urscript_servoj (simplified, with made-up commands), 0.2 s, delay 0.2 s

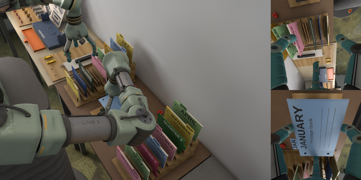R joints 61 14 -80 92 99 -113 -38, 467 -10 112, 1 1 -100, -86 51 0, 119, tips 0 -64 147, 58 37 146, -60 37 146. L joints 71 48 -70 120 126 -126 133, 426 228 254, 0 0 -100, -94 -33 0, 107, tips 0 62 148, 53 -31 147, -53 -31 148. Torso joints 481. Base. Camera 137 -542 870, 43 53 -73, 81 -58 5
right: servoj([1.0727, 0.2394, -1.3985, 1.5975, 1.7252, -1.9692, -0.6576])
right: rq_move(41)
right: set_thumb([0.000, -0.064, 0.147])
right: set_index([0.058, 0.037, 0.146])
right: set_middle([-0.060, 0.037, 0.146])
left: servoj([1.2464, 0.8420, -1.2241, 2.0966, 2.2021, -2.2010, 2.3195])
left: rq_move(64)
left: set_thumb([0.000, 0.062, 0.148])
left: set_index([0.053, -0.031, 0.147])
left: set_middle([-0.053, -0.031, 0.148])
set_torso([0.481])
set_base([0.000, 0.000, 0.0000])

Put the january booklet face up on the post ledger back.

right: servoj([1.0696, 0.2146, -1.4009, 1.5728, 1.7132, -1.9638, -0.6607])
right: rq_move(68)
right: set_thumb([0.000, -0.053, 0.148])
right: set_index([0.051, 0.029, 0.147])
right: set_middle([-0.057, 0.033, 0.147])
left: servoj([1.2471, 0.8413, -1.2248, 2.0969, 2.2026, -2.2010, 2.3205])
left: rq_move(0)
left: set_thumb([0.000, 0.086, 0.145])
left: set_index([0.074, -0.043, 0.144])
left: set_middle([-0.074, -0.043, 0.145])
set_base([0.000, 0.000, -0.0002])
